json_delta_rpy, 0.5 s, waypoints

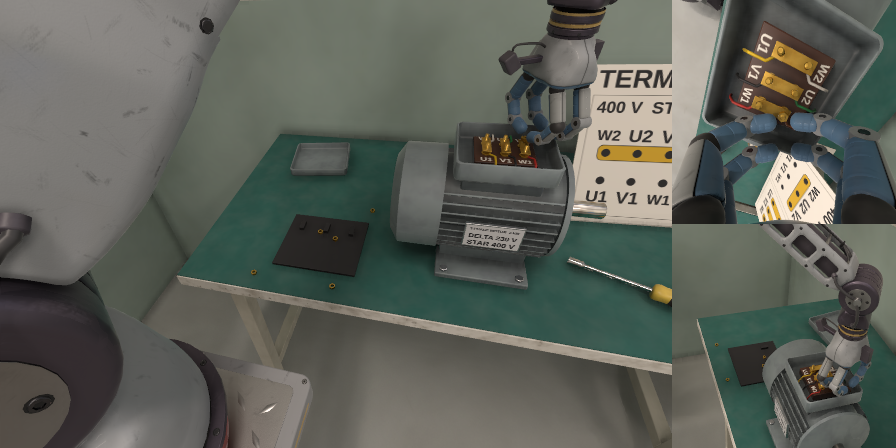R 793 -373 232, -1 0 -100, 89 45 -1, 13, tips 18 -15 131, 18 14 131, -18 15 131, -18 -14 131. Base. Camera 225 -214 535, 70 23 -68, 25 -96 -7

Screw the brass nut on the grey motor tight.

{"arm": {"position": {"x": 8.4, "y": 12.6, "z": 0.1}, "rotation": {"roll": 0.4, "pitch": -0.1, "yaw": 52.6}, "thumb": {"thumb_x": 0.0, "thumb_y": 0.1, "thumb_z": 0.0}, "index": {"index_x": 0.0, "index_y": 0.2, "index_z": 0.3}, "middle": {"middle_x": 0.0, "middle_y": 0.1, "middle_z": -0.1}, "ring": {"ring_x": 0.0, "ring_y": 0.3, "ring_z": -0.1}}, "base": {"forward": -0.2, "left": 0.0, "turn_left": 0.0}}
